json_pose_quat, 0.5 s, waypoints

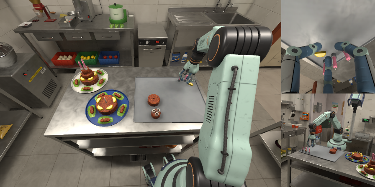R 472 -316 941, 0 1 -100, 100 -6 0, 34, tips 0 -25 146, 22 13 147, -22 13 147. Base. Head -20 52. Camera 45 185 1497, 59 -21 -78, -34 -94 0
{"arm": {"position": [0.472, -0.316, 0.941], "rotation": [0.004, -0.730, -0.684, -0.003], "gripper": 0.034, "thumb": [0.000, -0.025, 0.146], "index": [0.022, 0.013, 0.147], "middle": [-0.022, 0.013, 0.147]}, "base": [0.000, 0.000, 0.000], "head": [-0.342, 0.899]}

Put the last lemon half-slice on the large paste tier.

{"arm": {"position": [0.468, -0.378, 0.912], "rotation": [0.000, -0.707, -0.708, 0.002]}}
